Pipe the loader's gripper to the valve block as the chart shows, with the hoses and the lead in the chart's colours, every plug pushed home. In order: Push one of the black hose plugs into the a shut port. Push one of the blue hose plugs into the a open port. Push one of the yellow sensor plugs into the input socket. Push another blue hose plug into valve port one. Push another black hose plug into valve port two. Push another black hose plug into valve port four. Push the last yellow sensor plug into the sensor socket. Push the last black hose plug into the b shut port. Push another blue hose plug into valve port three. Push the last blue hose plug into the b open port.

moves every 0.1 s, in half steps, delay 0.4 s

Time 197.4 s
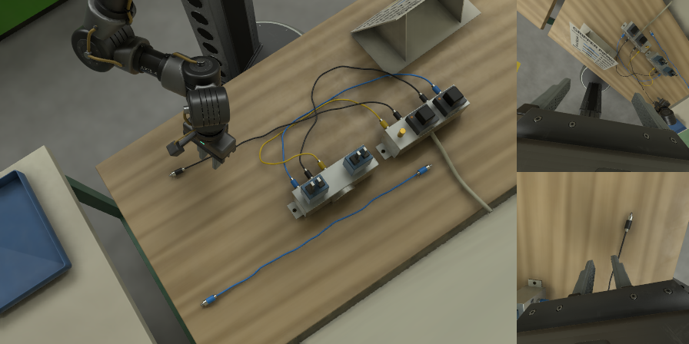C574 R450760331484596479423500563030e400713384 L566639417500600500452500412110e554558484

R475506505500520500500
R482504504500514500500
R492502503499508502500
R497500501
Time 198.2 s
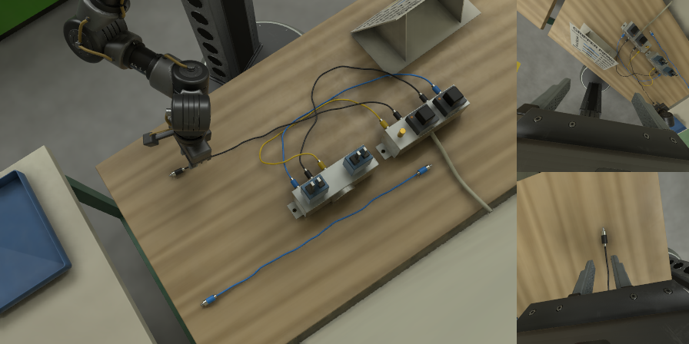C574 R437763333477596485448500585030e397712388 L566639417500600500452500412110e554558484

R484514496501508498500
R482518495501510498495
R477526493501508498500
R474530489500508500500
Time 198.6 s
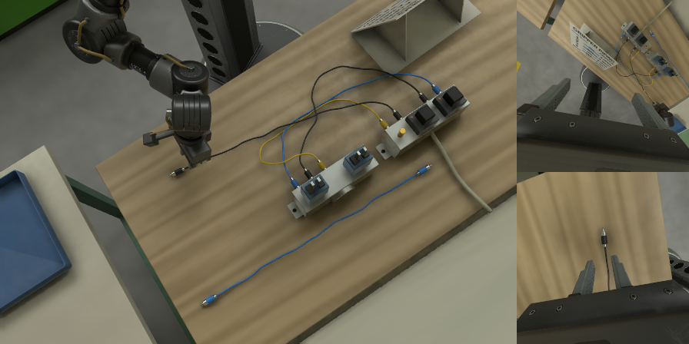C574 R437763333477596486448500586030e397712388 L566639417500600500452500412110e554558484

R478530491500506500500
R483526494500504500500
R487522495
R491514495499502502500
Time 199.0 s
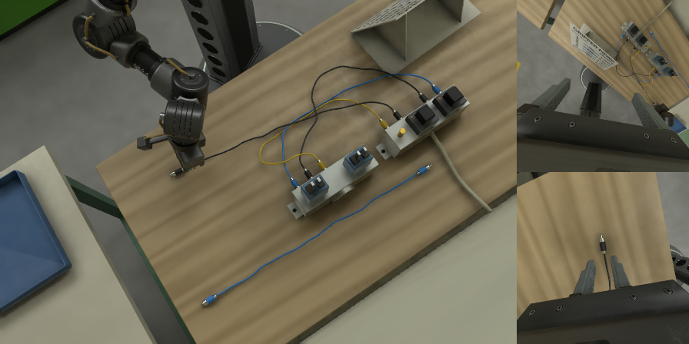C574 R433767332477597488453500588028e401715393 L566639417500600500452500412110e554558484

R496508496
hold
hold
hold
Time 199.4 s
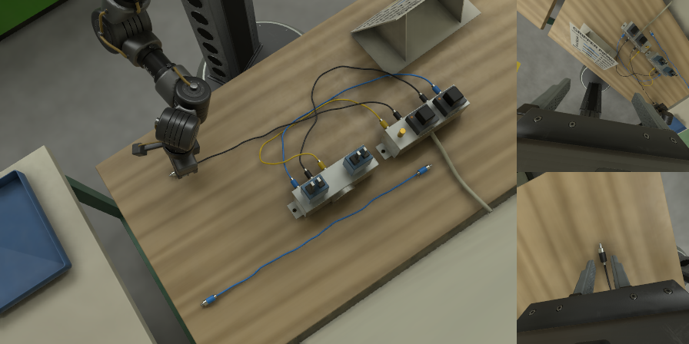C574 R429773330477597489456500590028e408720397 L566639417500600500452500412110e554558484

hold
R499504502
R499508502
R499512502
R499512502
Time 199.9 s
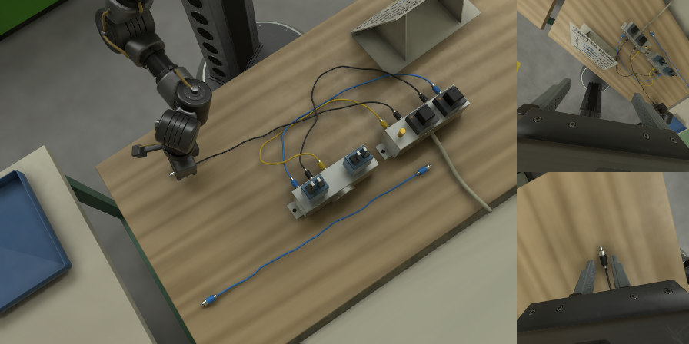C574 R428774330477597489457500590028e409720398 L566639417500600500452500412110e554558484

R499512502
R499508502
R499506502
R497504501
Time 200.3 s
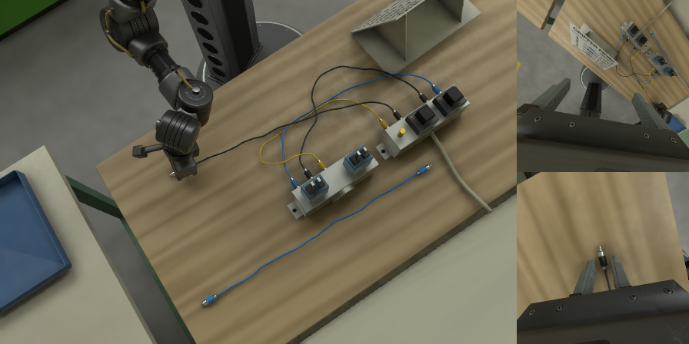C574 R428776330477597489457500590028e411721399 L566639417500600500452500412110e554558484

R500504500
R500502500
R500502500
hold
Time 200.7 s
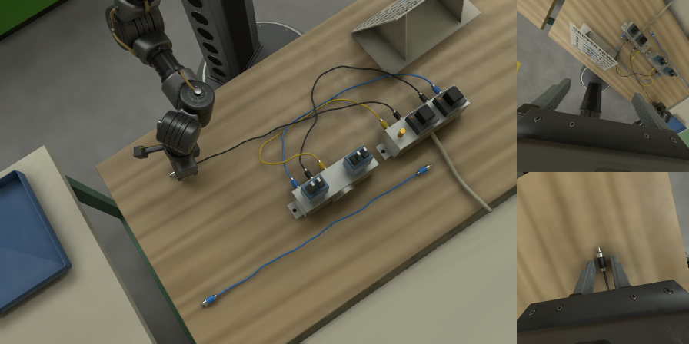C574 R428778330477597489457500590028e413722400 L566639417500600500452500412110e554558484

hold
hold
R500500500500498500472
hold
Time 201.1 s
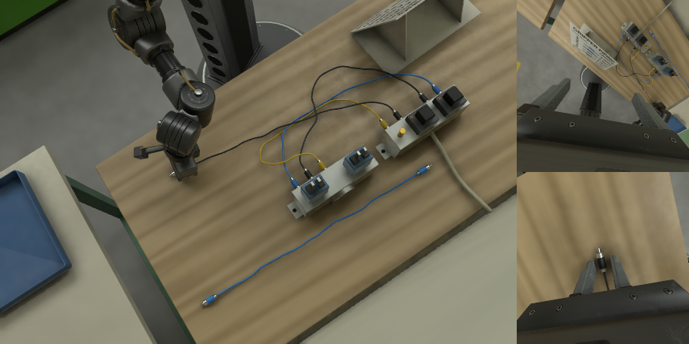C574 R428778330477597489457500590028e414723401 L566639417500600500452500412110e554558484

R500500500500500500500
hold
hold
hold
hold
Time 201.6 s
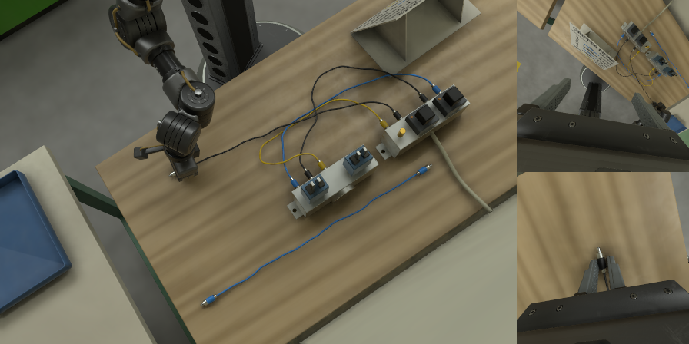C574 R428778330477597489456500590013e414723401 L566639417500600500452500412110e554558484

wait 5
R503488504500498500500
R508476506499494502500
R512464508499490502500
R516460513499488502500
R527464518499482502500
R535470524500476500500
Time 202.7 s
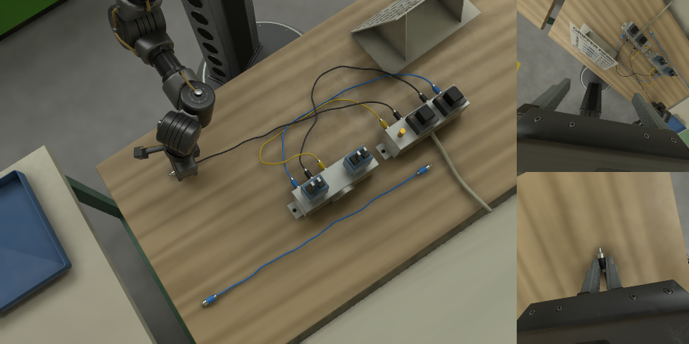C574 R428777330477597489456500590012e413722401 L567639417500600500452500412110e554558484

R544474529500472500500e463472477
R548474533500470500500
R548480533500468500500
R550484534500466500500
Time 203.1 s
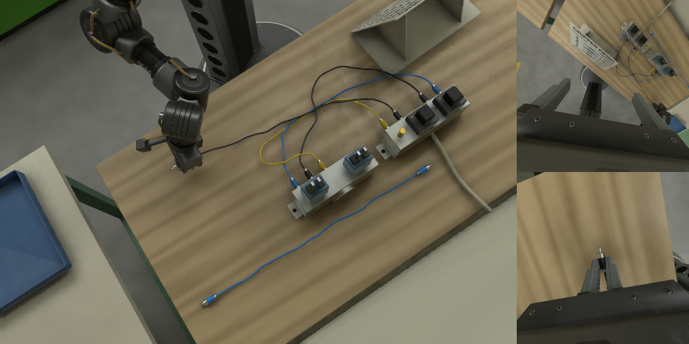C574 R433769333476596484446500584012e399715395 L566639417500600500452500412110e554558484

R552488535500464500500
R554490534500464500500
R556490535501464498500
R559492534501464498500
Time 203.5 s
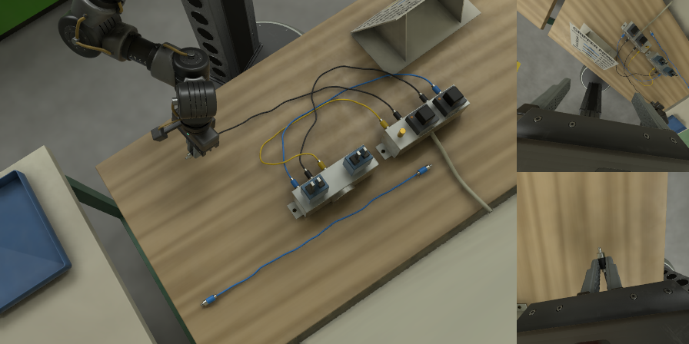C574 R441765339479596480431500572012e394710390 L567639417500600500452500412110e554558484

R559496534501466498500
R561498531501468498500
R565500531501466498500
R569500532503466499500
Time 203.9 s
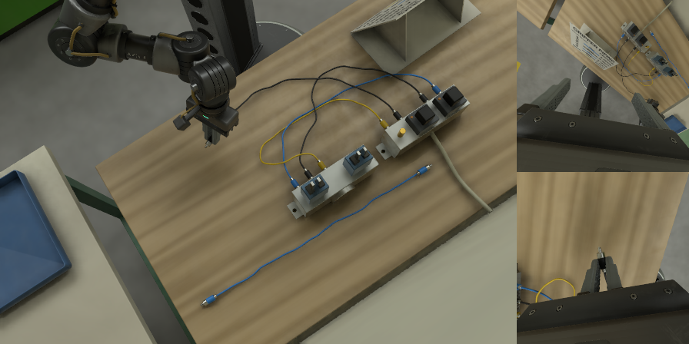C574 R452763346484595475414500552012e391706383 L566639417500600500452500412110e554558484

R573500532503466499500
R574500531503466499500
R574502526503466499500
R575504524504468497500
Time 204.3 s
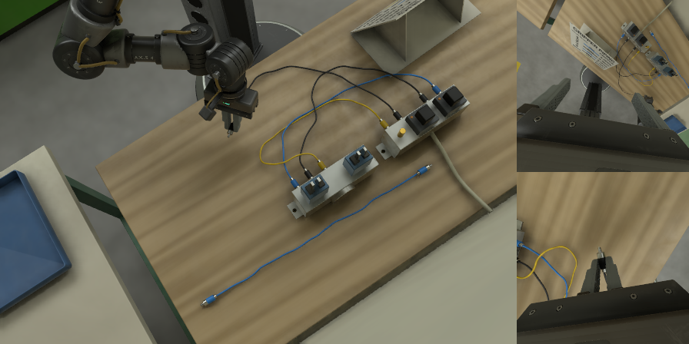C574 R465762353491596472404500529012e395706375 L566639417500600500452500412110e554558484

R573502524503468499500
R571500523503468499500
R567500514503470499500
R563502509503472499500
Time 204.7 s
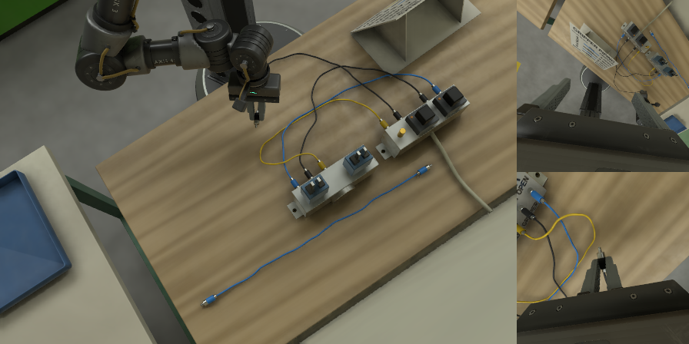C574 R480763359498596472400499505012e404711372 L567639417500600500452500412110e554558484

R562504502500474500500
R564508497500474500500
R568510490500476500500
R570510481500476500500
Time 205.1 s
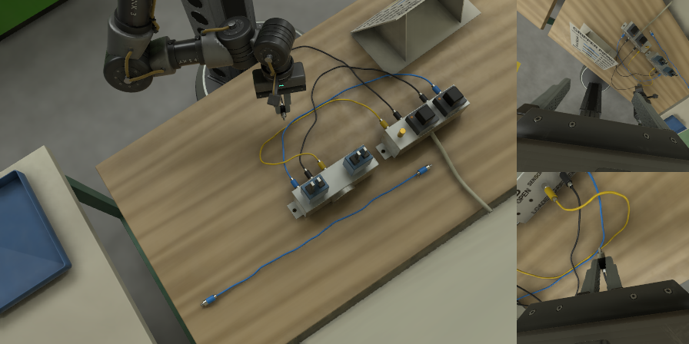C574 R495763363505597474402500482012e416718374 L566639417500600500452500412110e554558484

R565512473498478499500
R562516466498480499500
R554520460500482500500
R548520455500484500500
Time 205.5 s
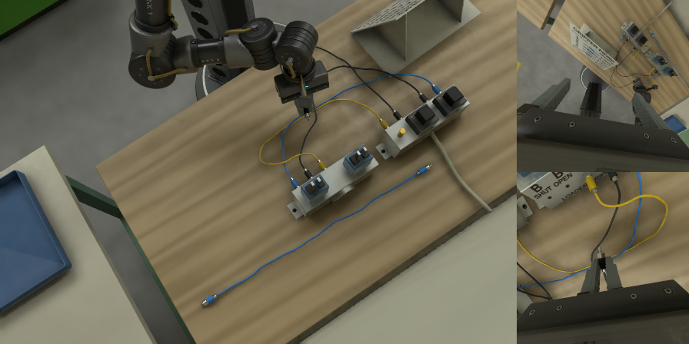C574 R508765363509597476407500464012e427723379 L566639417500600500452500412110e554558484

R540518455499488497500
R535516457498492499500
R527510464
R518502473
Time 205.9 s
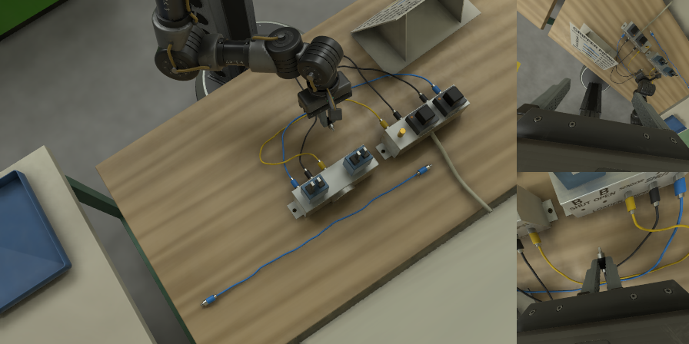C574 R522769355513597478414500449012e444728388 L566639417500600500452500412110e554558484

R507500486
hold
hold
hold
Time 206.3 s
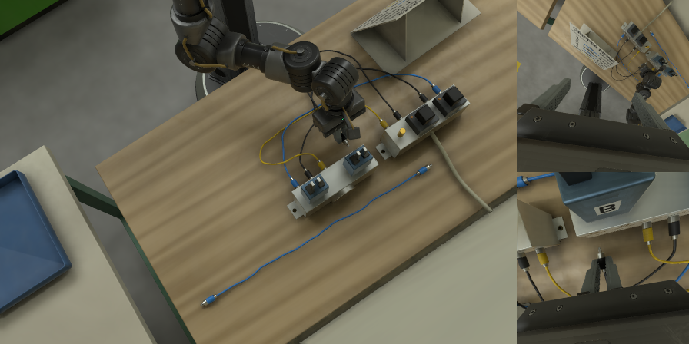C574 R529771347514597479417500444012e451729389 L567639417500600500452500412110e554558484

hold
R501500498
R502500496
R502500496
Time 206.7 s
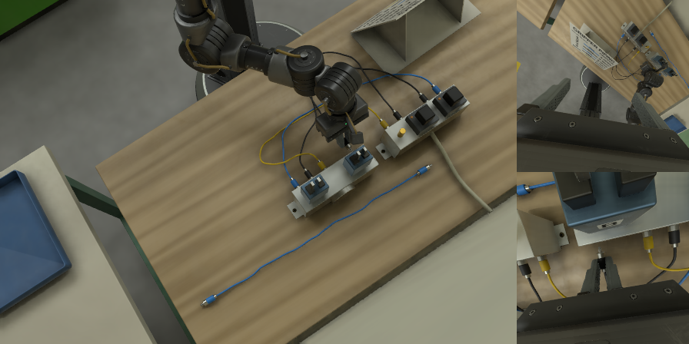C574 R530771345514597478417500445012e452729389 L566639417500600500452500412110e554558484

R502500496
R502500496
R502500496
R502502496
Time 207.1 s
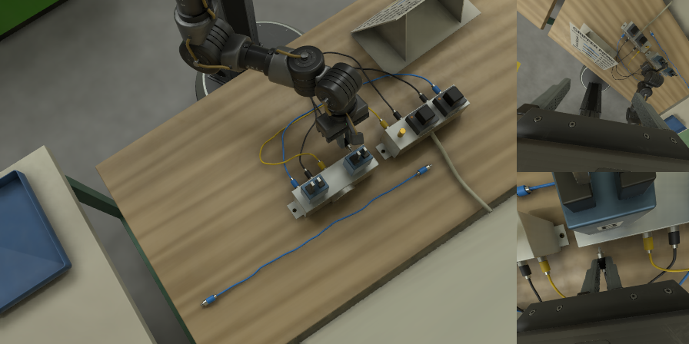C574 R530772345514597478417500445012e453729389 L567639417500600500452500412110e554558484

R502502496
R503500495
R503500495
R503500495
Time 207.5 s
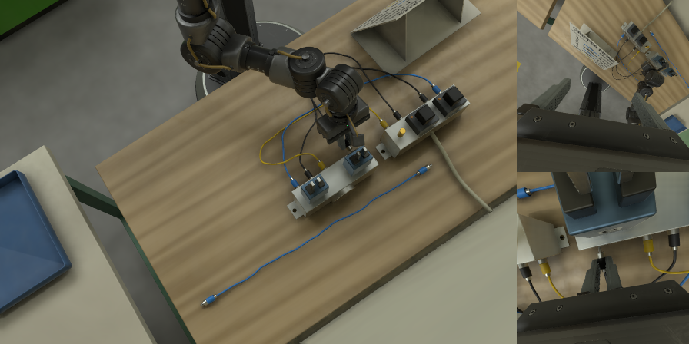C574 R530772344514597478417500445012e453729389 L566639417500600500452500412110e554558484

R503500495
hold
hold
R502500496
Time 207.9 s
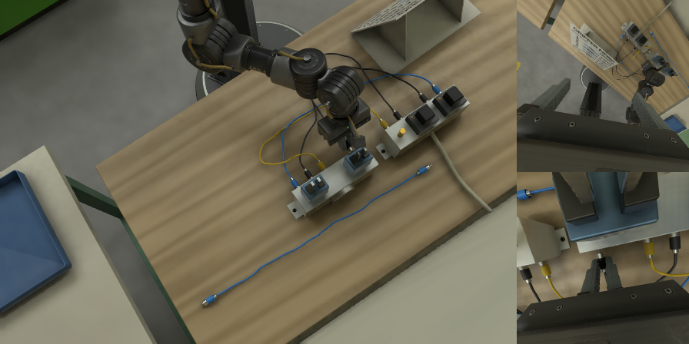C574 R531772343514597478417500445012e455729389 L566639417500600500452500412110e554558484

R503500495
R504500493
R505500491
R505500489
R505500489
R508500488
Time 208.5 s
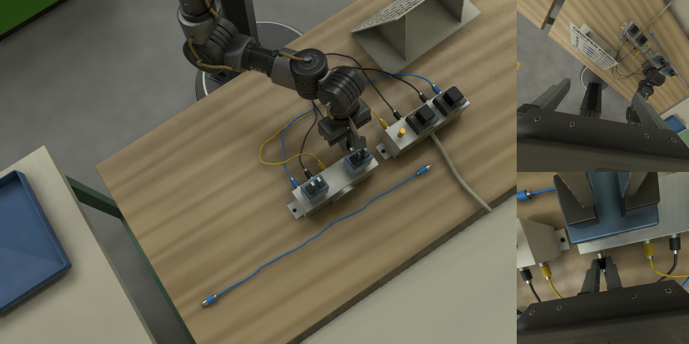C574 R531772343514597479417500445012e455728389 L566639417500600500452500412110e554558484

R508500488
R507500486
R507500486
R506500487
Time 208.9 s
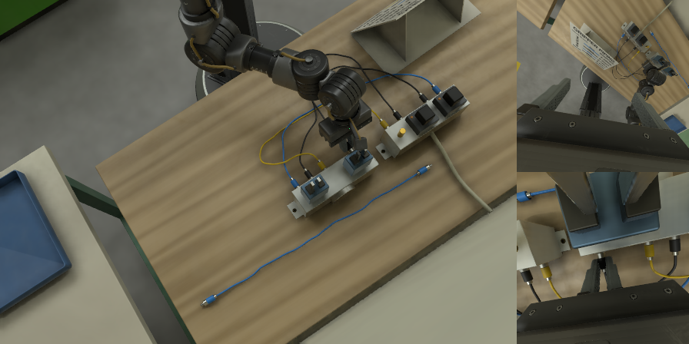C574 R531772343514597479417500444012e456728389 L566639418500600500452500412110e554558484

R506500487
R507500486
hold
R508500484
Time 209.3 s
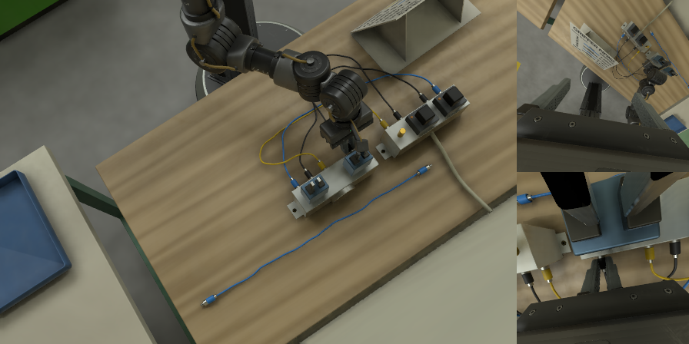C574 R532772342514597479417500444012e457728389 L566639418500600500452500412110e554558484

R511500483
R512502481
hold
hold
hold
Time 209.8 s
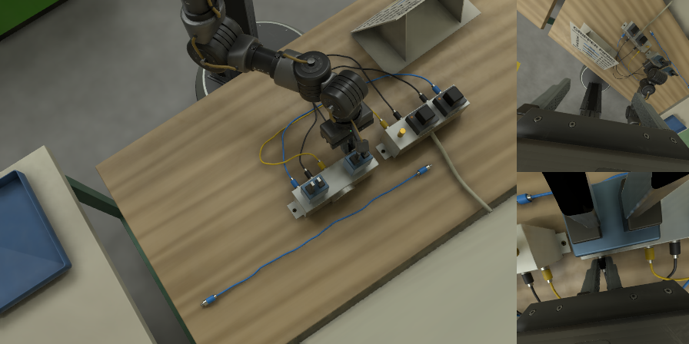C574 R532772342513597480417500444012e458728389 L566639418500600500452500412110e554558484

R508502484
R506500487
R504500493
R502500496
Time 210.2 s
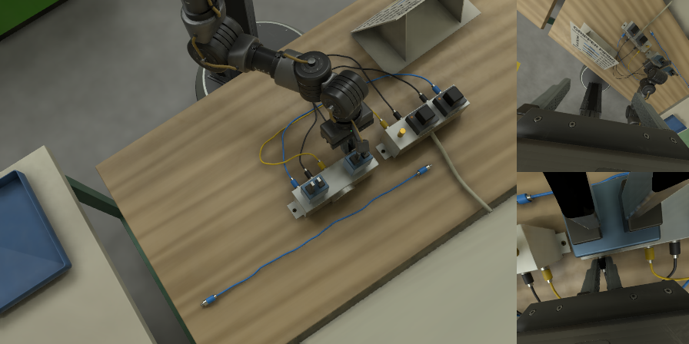C574 R532772342513597480417500444012e458728389 L566639418500600500452500412110e554558484

R500500500
R498500504
hold
hold
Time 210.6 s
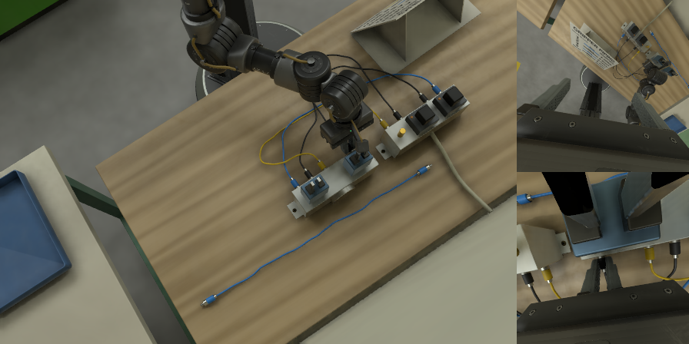C574 R532772342513597479417500445012e457728389 L566639418500600500452500412110e554558484

hold
R499500502
R501500498500500500515
R501500498500500500512
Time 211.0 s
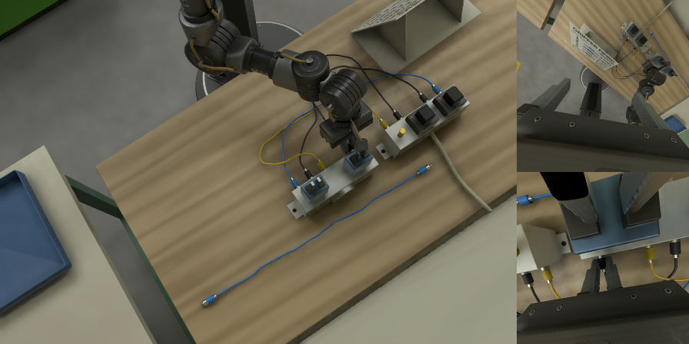C574 R532772342514597478417500445012e456728388 L567639417500600500452500412110e554558484

hold
hold
hold
hold
R499496502
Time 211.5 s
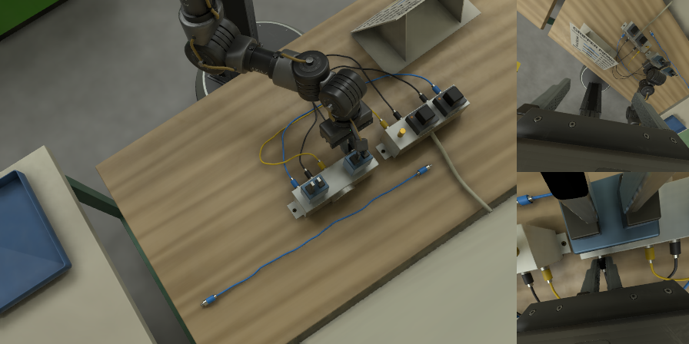C574 R532772341514596478417500445019e456728388 L566639417500600500452500412110e554558484

R499490502
R498484504
R497474505
R495466509
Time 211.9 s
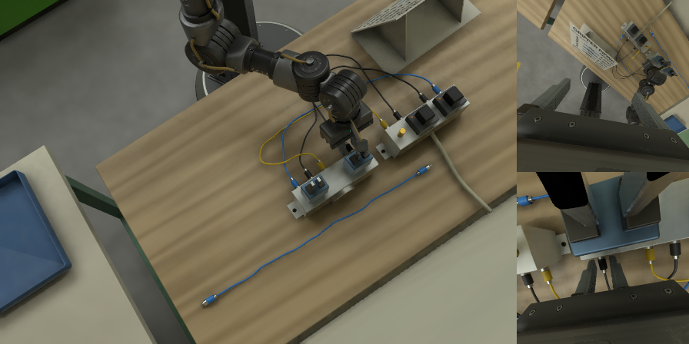C574 R532772341514597478417500445024e456728388 L567639417500600500452500412110e554558484

R496476507
hold
hold
hold
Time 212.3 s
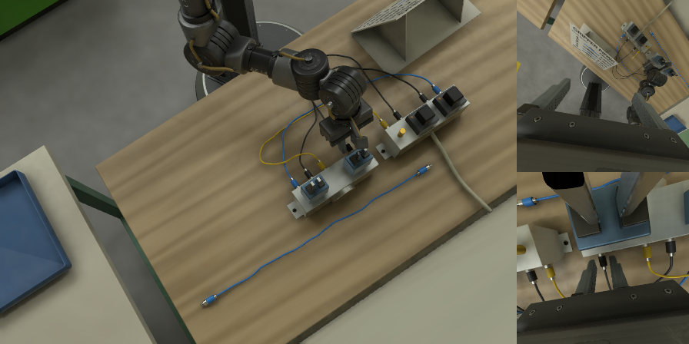C574 R532769342514596478417500445024e455728387 L567639417500600500452500412110e554558484

R504488504500496500504
R508476511499492497500
R514464516497488496500
R519458521495484497500
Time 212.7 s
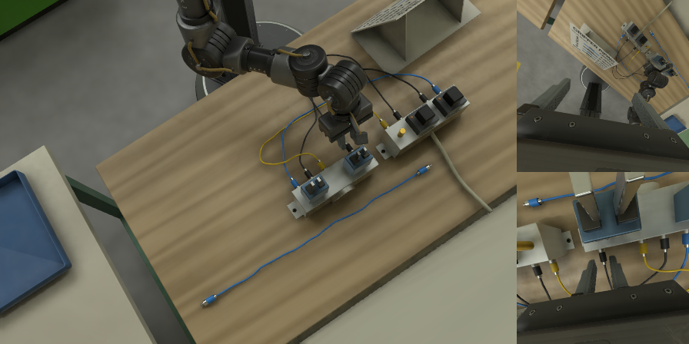C574 R531766343514596478417500445024e455728386 L566639417500600500452500412110e554558484

R525456522495478497500
R526460520495476497500
R528466512496474498500
R527472500493472501500
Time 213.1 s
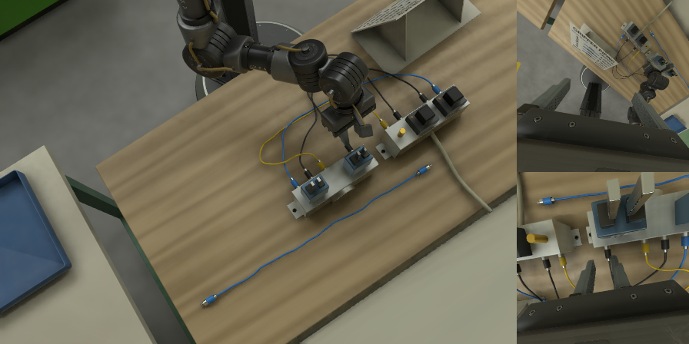C574 R534760345517596478421500439028e455728386 L566639417500600500452500412110e554558484

R529476497491472504500
R528480494488472505500
R529482488488470505500
R529486483489470504500
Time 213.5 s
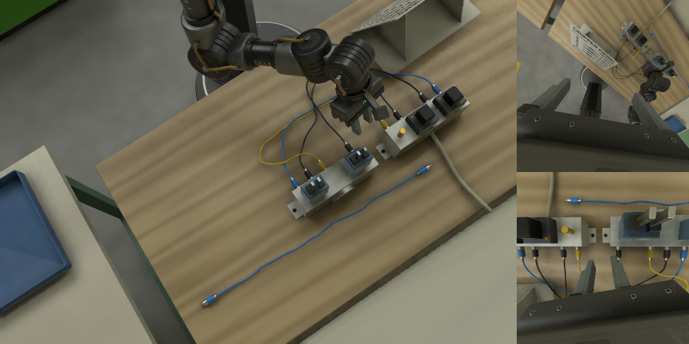C574 R540751348523595477435498424028e459727385 L567639417500600500452500412110e554558484

R529490483492470503500
R530494484495470502500
R530496484497470501500
R530500486500472500500
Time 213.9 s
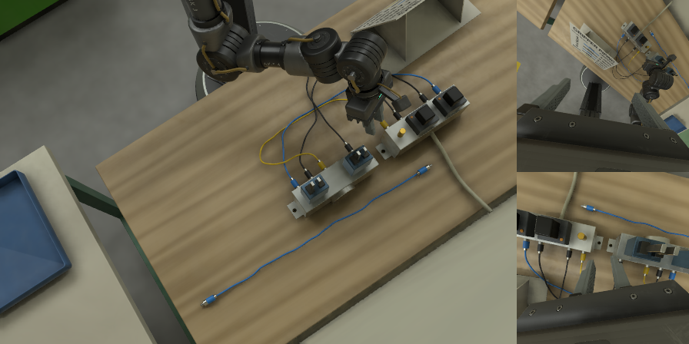C574 R545748346524594475450490414028e463726383 L566639417500600500452500412110e554558484

R527502487499472502500
R525502486499470502500
R526502484501470503500
R526502484500470504500
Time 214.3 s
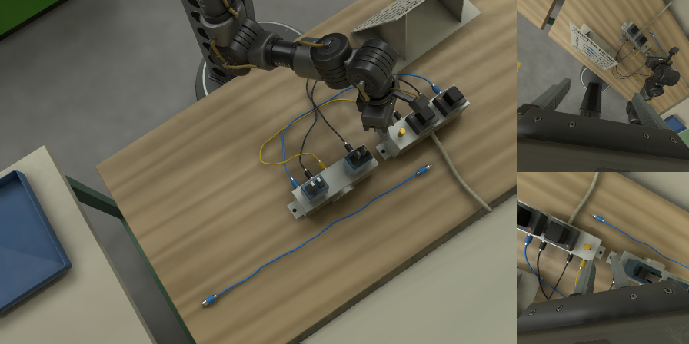C574 R551747343528593478471486405028e470726386 L566639417500600500452500412110e554558484

R528500480500470504500
R529502479500470504500
R530502481499470506500
R530504481497472505500
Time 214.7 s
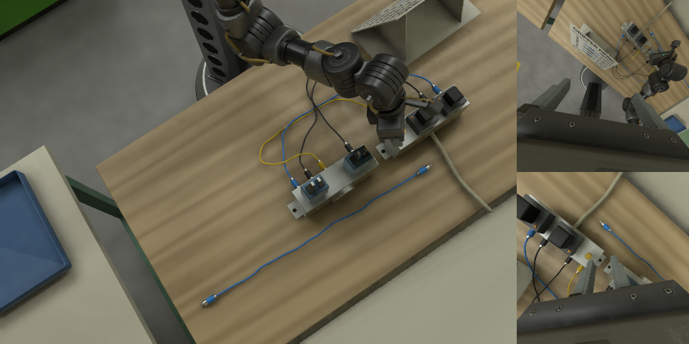C574 R558747339531594486495486401028e482723391 L566639417500600500452500412110e554558484

R530504481497472505500
R528508480499472506500
R530518477503472508500
R532532476504470511500
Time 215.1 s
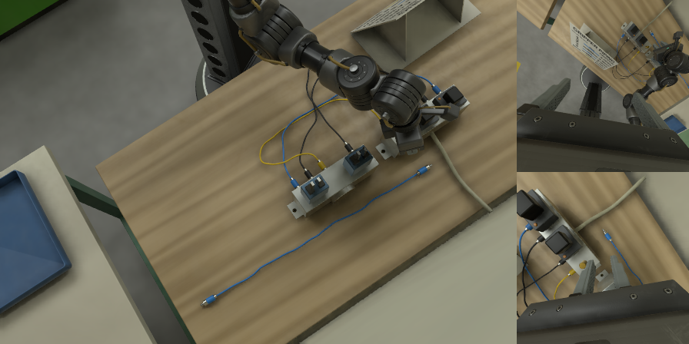C574 R563748335530595491515486402028e490720389 L567639417500600500452500412110e554558484

R530542480505470512500
R524548483507474513500
R516550490505480512500
R511552496504486509500
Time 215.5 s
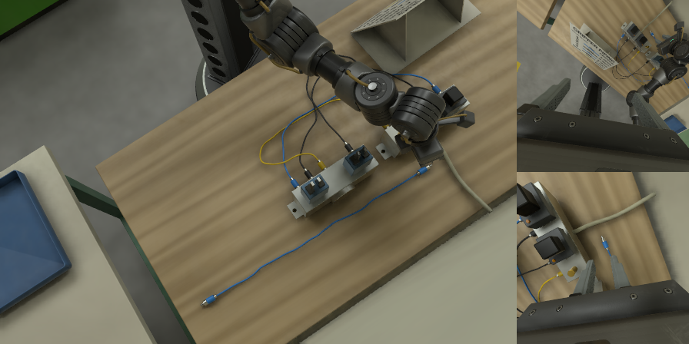C574 R569751331526597498536489407028e497715383 L566639417500600500452500412110e554558484

R506554501504492506500
R504552500503494504500
R503544499
R502532496501500503500
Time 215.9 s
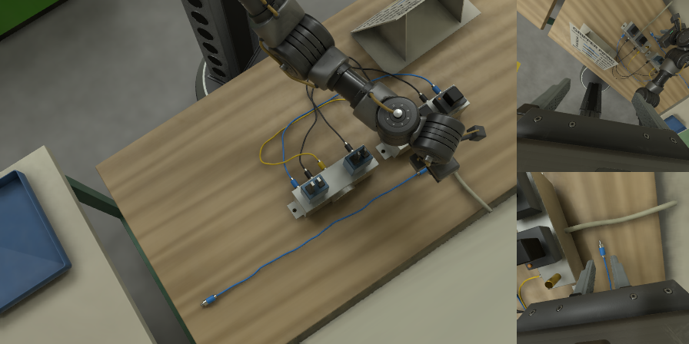C574 R574763328516599507553497415028e504705371 L567639417500600500452500412110e554558484

R501518498
hold
hold
hold
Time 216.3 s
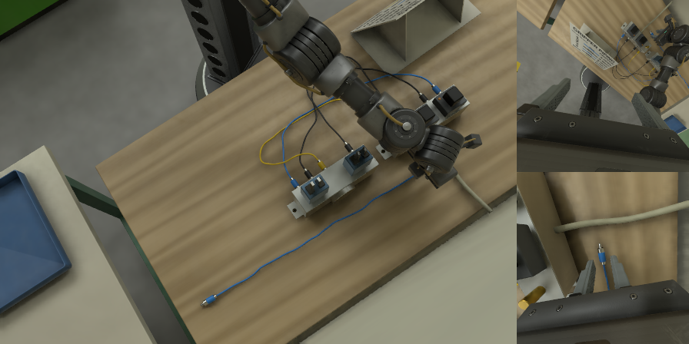C574 R575773328513599509555500417028e507701367 L567639417500600500452500412110e554558484

hold
hold
R501502503
R501506503501502498500
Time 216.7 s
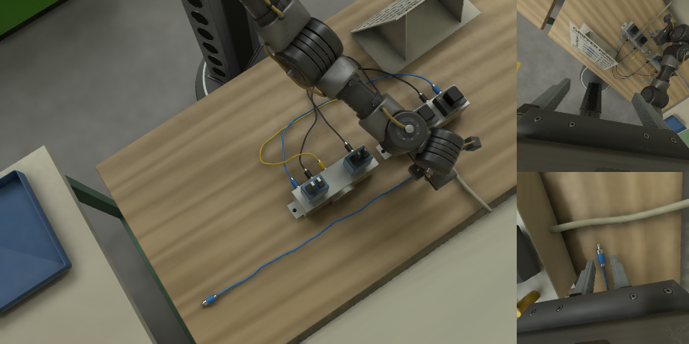C574 R575773328513599509555500416028e507700366 L566639417500600500452500412110e554558484

R502510505
R501510507
R501508507500502500500
R500510504
R499510502
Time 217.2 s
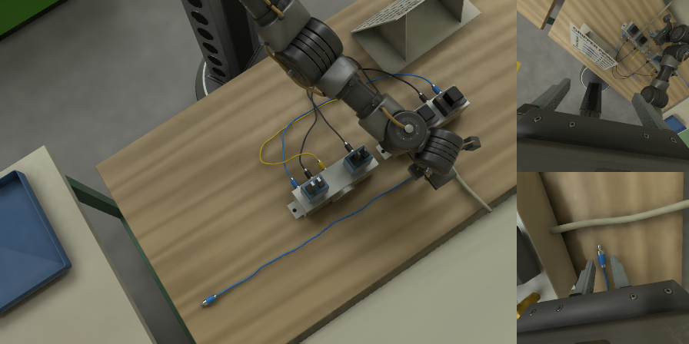C574 R575774328513599509554500416028e507700367 L567639417500600500452500412110e554558484

R500508500
R499506502
R499504502
hold
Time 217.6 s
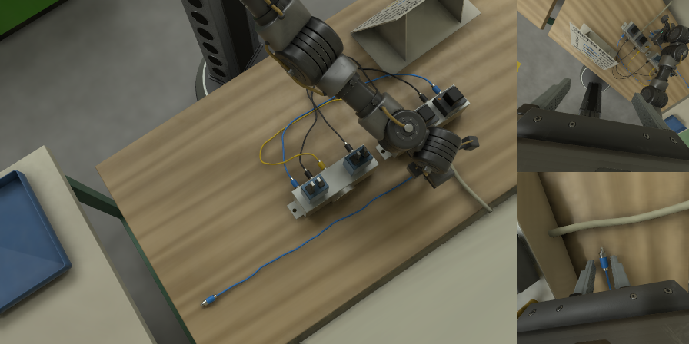C574 R575777329513599509554501416028e507700367 L567639417500600500452500412110e554558484

R498502499
hold
hold
hold
